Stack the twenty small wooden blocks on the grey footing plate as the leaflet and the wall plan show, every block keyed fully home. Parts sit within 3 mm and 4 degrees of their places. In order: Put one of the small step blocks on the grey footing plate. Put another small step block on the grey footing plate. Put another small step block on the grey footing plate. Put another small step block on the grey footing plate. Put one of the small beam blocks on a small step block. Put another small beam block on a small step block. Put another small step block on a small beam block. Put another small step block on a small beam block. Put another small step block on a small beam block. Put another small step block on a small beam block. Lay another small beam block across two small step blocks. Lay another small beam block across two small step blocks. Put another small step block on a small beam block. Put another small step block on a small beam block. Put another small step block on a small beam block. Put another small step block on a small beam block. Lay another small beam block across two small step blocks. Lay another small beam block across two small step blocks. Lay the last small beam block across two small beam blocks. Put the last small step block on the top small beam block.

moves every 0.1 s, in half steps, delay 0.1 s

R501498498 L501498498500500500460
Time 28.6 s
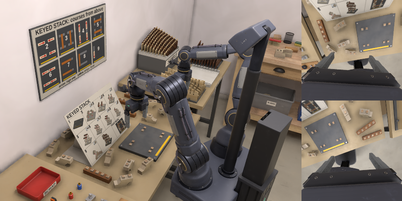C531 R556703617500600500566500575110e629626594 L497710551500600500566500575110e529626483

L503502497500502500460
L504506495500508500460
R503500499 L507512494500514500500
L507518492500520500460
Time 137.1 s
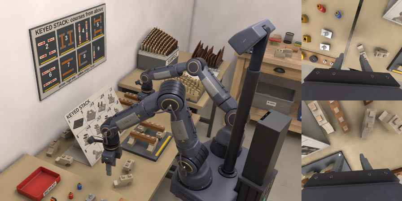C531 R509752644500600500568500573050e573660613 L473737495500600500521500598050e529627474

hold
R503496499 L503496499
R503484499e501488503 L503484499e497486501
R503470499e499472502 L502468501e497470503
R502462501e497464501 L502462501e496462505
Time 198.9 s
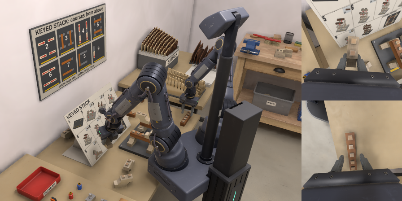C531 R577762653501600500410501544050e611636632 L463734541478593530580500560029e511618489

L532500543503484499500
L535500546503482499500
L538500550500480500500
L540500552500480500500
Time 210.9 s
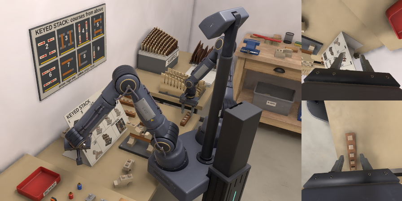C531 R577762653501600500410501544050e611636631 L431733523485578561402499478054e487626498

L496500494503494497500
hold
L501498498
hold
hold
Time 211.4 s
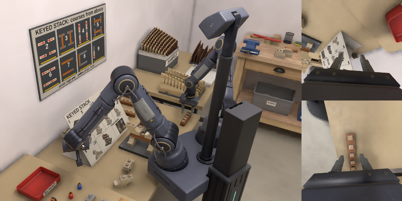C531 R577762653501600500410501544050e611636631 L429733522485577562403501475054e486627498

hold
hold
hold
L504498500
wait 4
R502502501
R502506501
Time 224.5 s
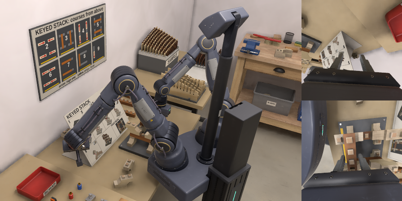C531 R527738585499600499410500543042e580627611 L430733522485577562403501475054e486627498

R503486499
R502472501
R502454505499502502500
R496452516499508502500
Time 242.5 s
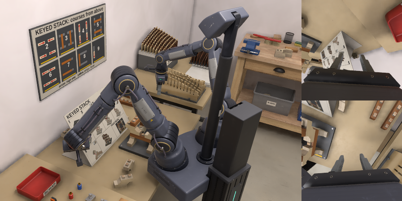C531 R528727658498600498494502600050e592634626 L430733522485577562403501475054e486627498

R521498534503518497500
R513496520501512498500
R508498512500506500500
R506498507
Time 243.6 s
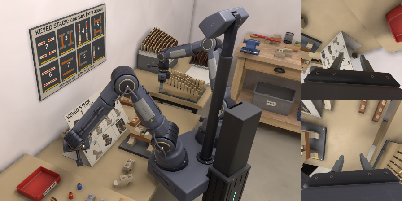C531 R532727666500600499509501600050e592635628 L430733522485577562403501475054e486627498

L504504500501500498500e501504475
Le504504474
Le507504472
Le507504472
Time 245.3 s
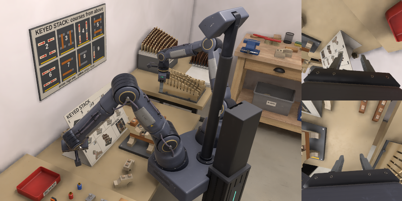C531 R532727666500600499509501600050e592635628 L428733523486576563403501476058e488629486

L467506519506506502500
L461508523506506502500
L461510523506506500500
L461508523508506501500
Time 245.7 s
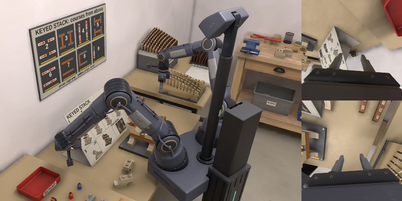C531 R532727666500600499509501600050e592635628 L419735528488574567402501480058e481634485

L459506522507506503500
L458504524507508503500
L460504525506508502500
L463504524506506502500
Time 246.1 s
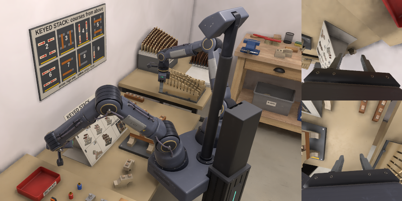C531 R532727666500600499509501600050e592635628 L411737533491570571401501485058e473641485

L461506523507506503500
L460510525507506503500
L462510526508506501500
L462510530508506501500
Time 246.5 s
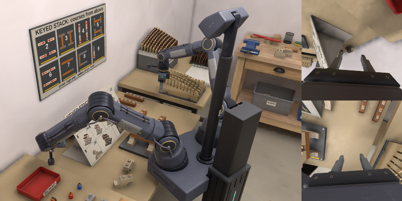C531 R532727666500600499509501600050e592635628 L402739538493566575400501491058e465649487

L465512534508508501500
L470512538510508502500
L478512539510508502500
L485514544510508502500
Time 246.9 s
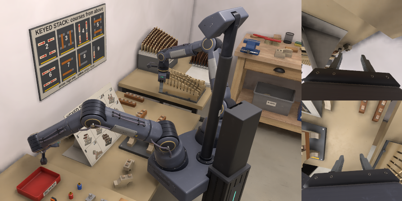C531 R532727666500600499509501600050e592635628 L393742547499560580400501498058e458659489

L492514546513508501500
L501514548513508501500
L505514547511508500500
L507514548511508500500
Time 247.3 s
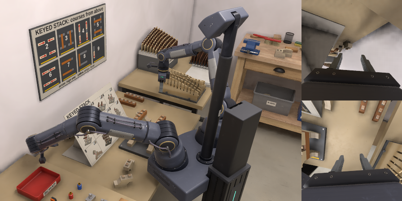C531 R532727666500600499509501600050e592635628 L391746557504553585400501504058e453669493

L509514549513508501500
L509514547513508501500
L509514547511506500500
L508514546509506499500
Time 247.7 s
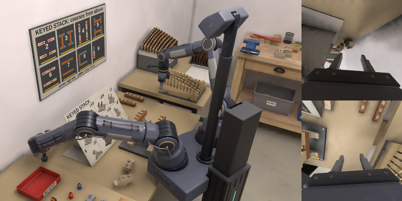C531 R532727666500600499509501600050e592635628 L393750568510545589401500511058e449677496

L509512547508506501500
L511512549506504500500
L510510545
L512508541
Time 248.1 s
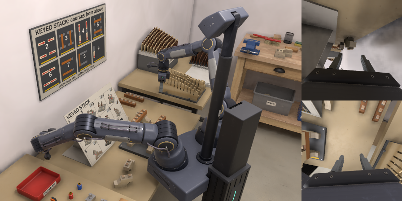C531 R532727666500600499509501600050e592635627 L394753578513541590401500514058e447684501

L512506535
L511504528e497512507
L507502520
L505500510
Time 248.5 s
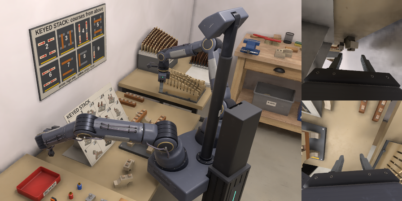C531 R532727666500600499509501600050e592635627 L396755585513541590401500514058e447686504

L502498505
hold
hold
hold
L502500501
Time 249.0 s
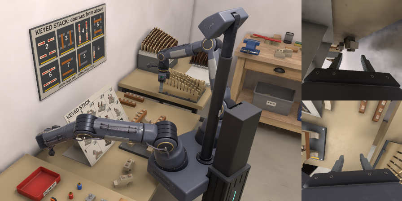C531 R532727666500600499509501600050e592635627 L396755586513541590401500514058e447686505

L504502501
L503504503
L503506503502502501500
L503508503
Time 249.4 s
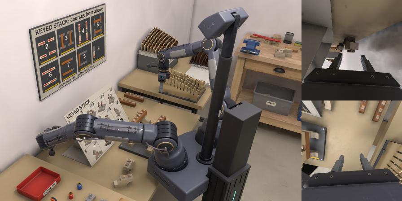C531 R532727666500600499509501600050e592635627 L396756587513541590401500514058e447687505

L503508503
L502506505
L502508505
L503508503
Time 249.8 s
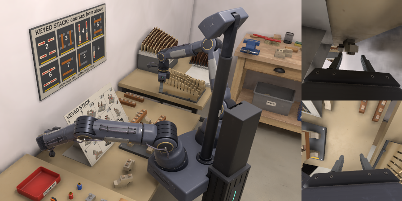C531 R532727666500600499509501600050e592635627 L396758588514540591401500515058e446690506

L503506503
L502506505
L502508505
L500510504
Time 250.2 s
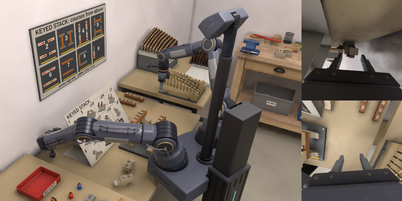C531 R532727666500600499509501600050e592635627 L396761589514540591401500515058e446691507

L500508504
L503508503
L503508503
L502508505
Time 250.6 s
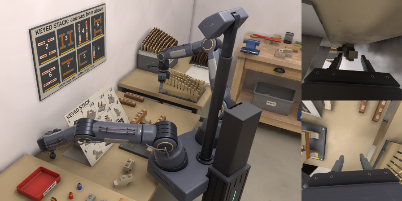C531 R532727666500600499509501600050e592635627 L396763590514540591401500515058e446694508

L502508505
L503508503
L503508503
L503506503
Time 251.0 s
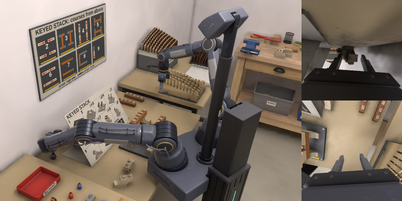C531 R532727666500600499509501600050e592635627 L396765591514540591401500515058e446696509

L501506503
L502504501
hold
hold
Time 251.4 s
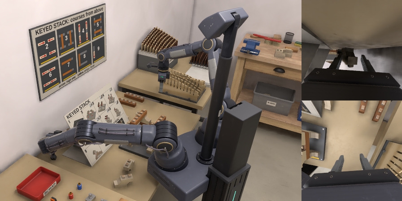C531 R532727666500600499509501600050e592635627 L396767592514540591401500515058e446698510

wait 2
L503498499500500500460
L503498499500500500460
L503498499500500500460
hold
L502498501500500500460
L502498501500500500460
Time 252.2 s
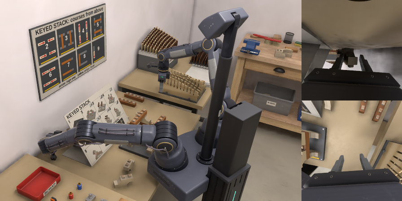C531 R532727666500600499509501600050e592635627 L396767591514540591401500515048e446698510

hold
hold
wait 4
L501486496
L501474492
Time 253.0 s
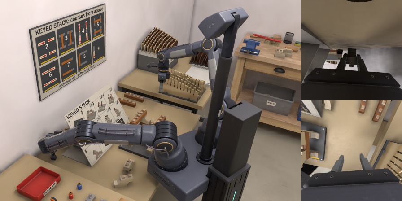C531 R532727666500600499509501600050e592635627 L396767592514540591401500515029e446698510

L500460485
L500450478
L499442465
L496442449
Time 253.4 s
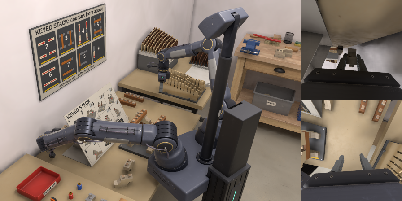C531 R532727666500600499509501600050e592635627 L396760588513540591401500515029e446691507

L493452437
L490460432
L491464430500496500500
L492464428500492500500
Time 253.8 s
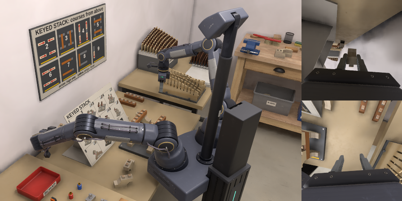C531 R532727666500600499509501600050e592635627 L394749576514540591401500515029e448683499

L496464428500484500500
L500468429500480500500
L498468428500476500500
L494468427502474501500
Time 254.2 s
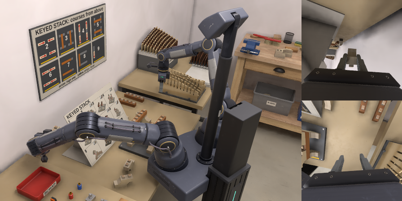C531 R532727666500600499509501600050e592635627 L392742560503541591400500504029e452673489

L500466425501476503500
L509468428500478500500
L522470433500480500500
L537472439500486500500
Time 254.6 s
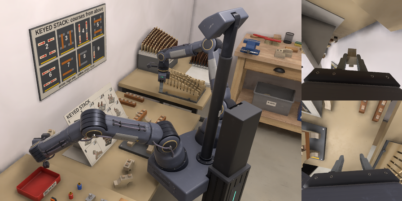C531 R532727666500600499509501600050e592635627 L392736543486540590401500485029e460662479

L552474450500492500500
L563476454
L567476460
L571478461
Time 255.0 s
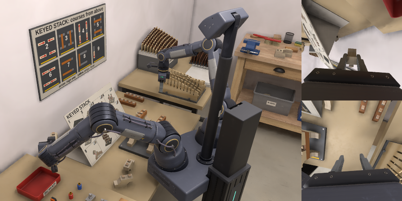C531 R532727666500600499509501600050e592635627 L402730532478540589403499477029e470651473

L570480463
L572480466
L574478471
L575478478500504500500
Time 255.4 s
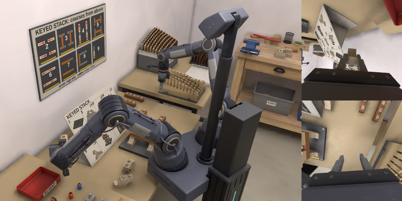C531 R532727666500600499509501600050e592635627 L417726523478540589403499477029e480642472

L578478494500510500500
L578480509500516500500e529470507
L578480525500522500500
L575480538500524500500
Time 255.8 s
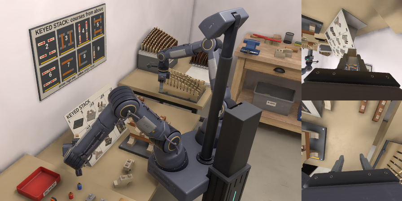C531 R532727666500600499509501600050e592635628 L433722522484541590401499483029e488634474

L573484548500526500500
L569486553500526500500
L564486551500526500500
L564486551500526500500
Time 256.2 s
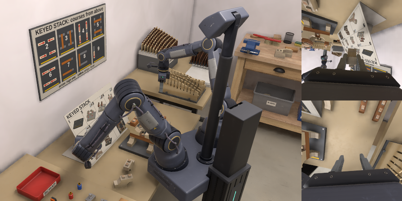C531 R532727666500600499509501600050e592635628 L449718531501541591400499501029e492629478

L565488554500526500500
L565488554498526499500
L563486553500526500500
L560488554500524500500
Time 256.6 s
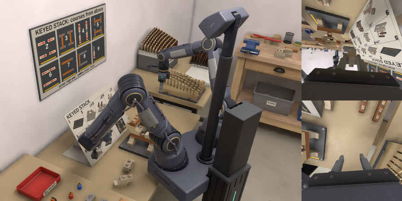C531 R532727666500600499509501600050e592635628 L463716543519542589402499521029e494626482

L557490557500520500500
L554494558500516500500
L549498560500512500500
L545502561500508500500e487508499
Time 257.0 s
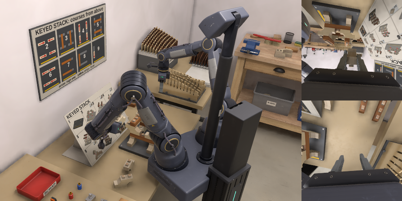C531 R532727666500600499509501600050e592635628 L475714556533542585407500536029e495625485

L542506562500506500500
L542508564500504500500
L540508563500504500500
L536510557
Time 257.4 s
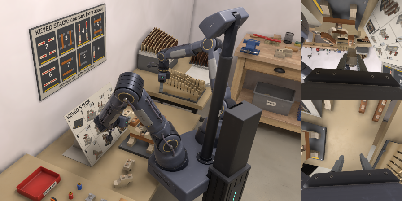C531 R532727666500600499509501600050e592635628 L485716570537542583409500541029e490627486

L526518543502502501500
L516526526
L506524511
L504516501500500500500
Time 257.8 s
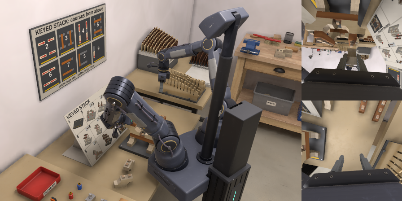C531 R532727666500600499509501600050e592635628 L490720580539542582410499543029e481633487

L503508497
hold
hold
hold
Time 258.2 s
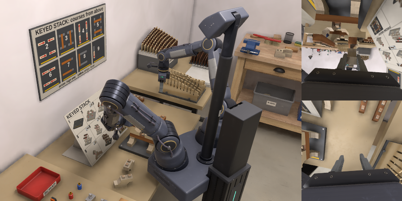C531 R532727666500600499509501600050e592635628 L491723580539542582410500543029e478635486

hold
L501500496
L502502494
L501504496
L503504499
L503504499
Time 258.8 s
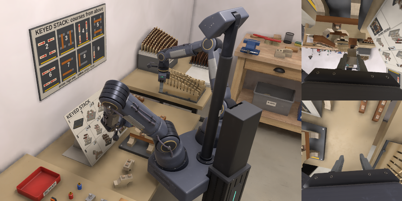C531 R532727666500600499509501600050e592635628 L491723580539542582410500543029e478636486

L503504499
L501504498
L501504498
L503504499
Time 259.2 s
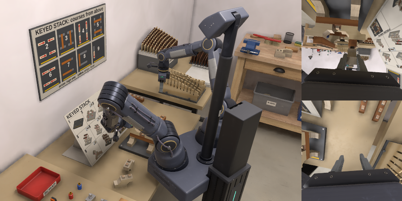C531 R532727666500600499509501600050e592635628 L491724580539542582410500543029e477637486

L502504501
L502504501
L501504498
L501504498
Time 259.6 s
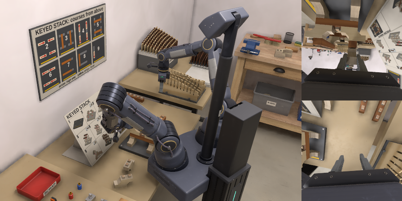C531 R532727666500600499509501600050e592635628 L491726580539542582410500543029e475638486

L501504498
hold
L503502499500500500500
L503504499
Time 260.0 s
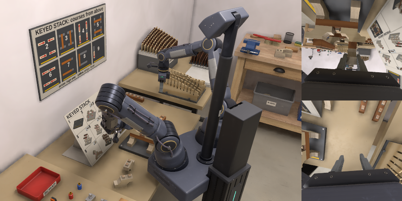C531 R532727666500600499509501600050e592635628 L491727580539541582410500543029e474639486

L503498499
hold
hold
hold
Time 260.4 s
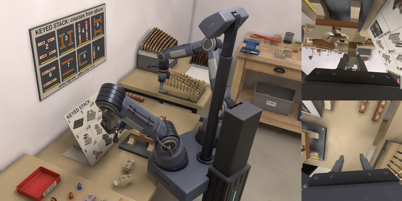C531 R532727666500600499509501600050e592635628 L491727580539541582410500543029e475639486

hold
L501500498
hold
hold
L501500498500500500523
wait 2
L503500499
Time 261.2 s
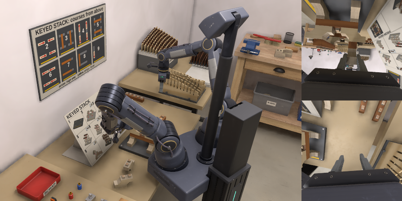C531 R532727666500600499509501600050e592635628 L491727580540541582410500544029e474639486

hold
hold
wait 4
R504498500500502500500 L501498498
R509500499500506500500 L498496493
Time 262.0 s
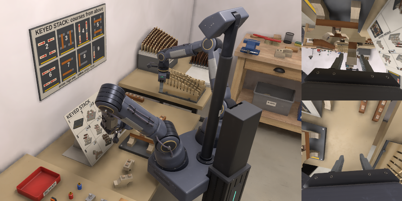C531 R532727666500600499509501600050e592635628 L491727580540541582410500543052e474639486

R513500501500512500500 L496492488
R518500503500520500500 L496488483
R525500503500524500500 L493486480
R531502504500528500500 L489484474
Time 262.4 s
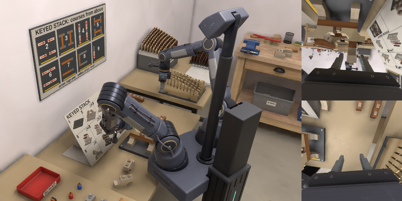C531 R534727667500600499516501599050e593634627 L490726578540541582410500543052e477637485

R533502504500532500500 L487482473
R531502504500534500500 L487482473
R531502504500534500500 L484482474
R531500504500532500500 L482482476
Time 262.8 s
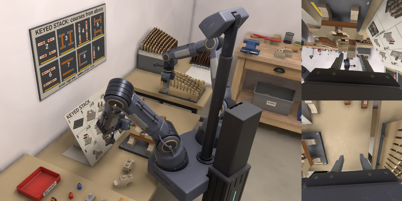C531 R541728668500600499541501591050e596632625 L487722572539541582410500543052e483632485

R533500504500532500500 L483482478
R533502504500534500500 L482482480
R533502504500534500500 L485484483
R530500505500534500500 L489486485
